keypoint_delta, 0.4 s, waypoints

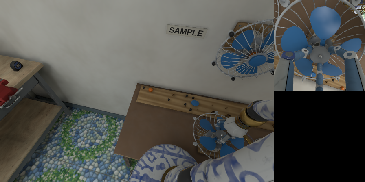R 438 640 224, 0 100 1, -96 0 27, 52, tips 0 -31 146, 30 18 146, -30 18 146. Base. Camera 1547, 0 78 63, 100 0 0

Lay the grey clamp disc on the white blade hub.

R500501500504500499496500501t500499500i501500500m499500500 B500500500
